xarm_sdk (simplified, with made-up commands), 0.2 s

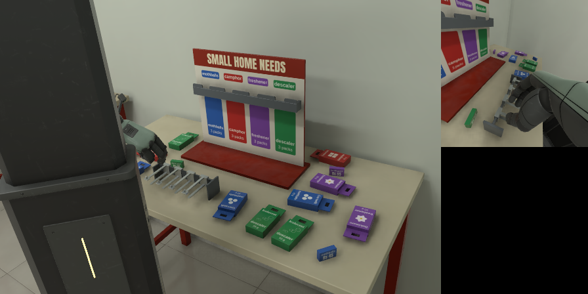R 347 -150 878, 28 -28 -92, -72 -70 0, 24, tips 19 35 148, 31 78 150, 8 78 150, -14 48 80. Base. Camera -857 -204 1522, 87 -12 -47, -18 -98 -9
arm.set_servo_cartesian([347.1, -150.4, 878.0, -179.9, -23.4, -45.7])
arm.set_gripper_position(180)
arm.move_thumb(19.5, 34.9, 148.3)
arm.move_index(30.9, 78.2, 150.2)
arm.move_middle(8.2, 78.5, 149.7)
arm.move_ring(-13.5, 48.4, 79.9)
base.move(0.0, 0.0, 0.0)

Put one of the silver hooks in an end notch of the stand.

arm.set_servo_cartesian([345.8, -149.8, 873.7, -179.8, -22.2, -45.7])
arm.set_gripper_position(196)
arm.move_thumb(19.4, 33.2, 148.6)
arm.move_index(31.0, 78.7, 150.3)
arm.move_middle(8.2, 79.2, 149.9)
arm.move_ring(-13.5, 48.5, 80.3)
